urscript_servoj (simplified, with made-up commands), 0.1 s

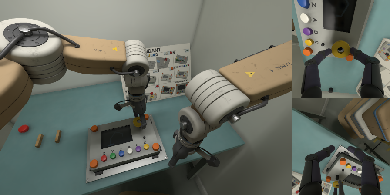R joints 106 5 -105 124 -70 4 69, 263 -97 107, 0 0 -100, -74 67 0, 33, tips 0 -25 146, 0 25 146. L joints 102 -5 -112 72 -71 18 18, 414 58 97, -1 0 -100, 87 50 -1, 47, tips 0 31 146, 0 -33 146. Torso joints 537. Base. Camera 100 5 568, 69 5 -72, 7 -100 0
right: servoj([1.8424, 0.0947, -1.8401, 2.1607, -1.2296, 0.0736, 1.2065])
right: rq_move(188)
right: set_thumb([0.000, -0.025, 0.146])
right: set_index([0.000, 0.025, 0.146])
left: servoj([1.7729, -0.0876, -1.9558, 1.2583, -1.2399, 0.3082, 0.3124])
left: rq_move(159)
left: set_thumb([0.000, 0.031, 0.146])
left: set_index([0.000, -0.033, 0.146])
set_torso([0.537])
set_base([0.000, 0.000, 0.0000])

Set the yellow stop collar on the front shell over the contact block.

right: rq_move(187)
right: set_thumb([0.000, -0.026, 0.146])
left: servoj([1.7536, -0.1074, -1.9660, 1.2330, -1.2297, 0.3013, 0.3101])
left: rq_move(192)
left: set_thumb([0.000, 0.024, 0.145])
left: set_index([0.000, -0.021, 0.144])
set_base([0.000, 0.000, -0.0002])
